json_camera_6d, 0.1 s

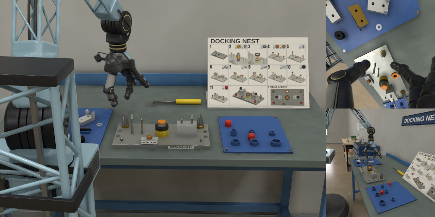R -154 -41 1645, 2 92 40, 53 -35 78, 53, tips 0 -39 175, 30 125 157, 0 37 178, -30 125 157. Base. Camera 750, -1 -92 -40
{"arm": {"position": [-0.154, -0.041, 1.645], "rotation": [-0.850, -0.196, 0.488, 0.526, -0.347, 0.776], "gripper": 0.053, "thumb": [0.000, -0.039, 0.175], "index": [0.030, 0.125, 0.157], "middle": [0.000, 0.037, 0.178], "ring": [-0.030, 0.125, 0.157]}, "base": [0.000, 0.000, 0.000]}

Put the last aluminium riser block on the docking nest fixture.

{"arm": {"position": [-0.208, -0.040, 1.661], "rotation": [-0.785, -0.242, 0.570, 0.619, -0.324, 0.715], "gripper": 0.053, "thumb": [0.000, -0.039, 0.175], "index": [0.030, 0.125, 0.156], "middle": [0.000, 0.037, 0.178], "ring": [-0.030, 0.125, 0.157]}, "base": [0.000, 0.000, 0.000]}
